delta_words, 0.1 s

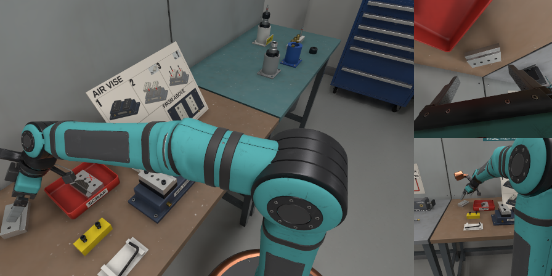R -499 579 384, -60 77 -19, 32 1 -95, 110. Camera 1525, 0 68 73, 100 0 0

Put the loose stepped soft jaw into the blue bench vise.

R left 12 down 8 near 7 tipnear 1 ccw 3
